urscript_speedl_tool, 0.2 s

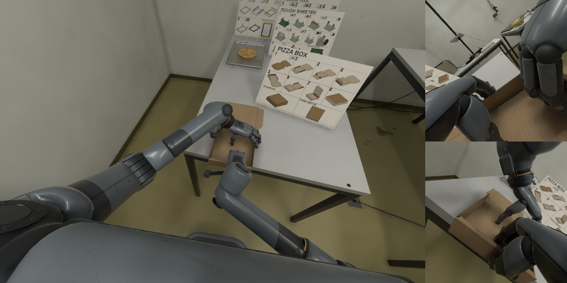R 80 616 308, 3 99 10, 24 -10 97, 13, tips 17 40 122, 26 70 124, 6 70 124, -15 69 120. L 147 613 422, 22 97 -3, -96 22 17, 96, tips 17 11 122, 29 -101 124, 6 -107 125, -18 -107 121. Base. Camera 1362, 0 82 58, 100 0 0

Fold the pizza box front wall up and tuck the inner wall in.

speedl(in_tool([0.000, 0.000, 0.000, 0.00, 0.00, 0.00]), a=5) # right
rq_move(254) # right
set_thumb([0.002, 0.012, -0.003]) # right
set_index([-0.001, -0.014, -0.004]) # right
set_middle([0.000, -0.005, -0.001]) # right
set_ring([0.000, -0.005, 0.001]) # right
speedl(in_tool([0.000, 0.000, 0.000, 0.00, 0.00, 0.00]), a=5) # left
rq_move(34) # left
set_thumb([0.000, 0.000, 0.000]) # left
set_index([0.000, 0.000, 0.000]) # left
set_middle([0.000, 0.000, 0.000]) # left
set_ring([0.000, 0.000, 0.000]) # left
set_base([0.000, 0.000, 0.00])
